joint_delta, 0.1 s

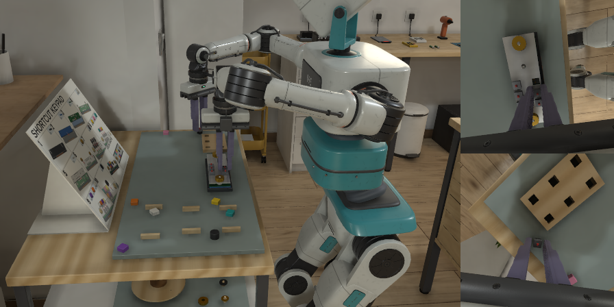R joints 100 69 -101 104 -87 87 -96, 433 -369 39, 0 0 -100, 76 65 0, 24. L joints 107 10 -103 103 -76 77 -1, 369 -19 57, 0 0 -100, -100 0 0, 15. Torso joints 330. Base. Camera 460 1183 653, -8 -90 -42, -100 8 1

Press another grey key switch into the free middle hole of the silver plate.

R499498500496500499498500 L491500492500492492499494 T499 B500500500
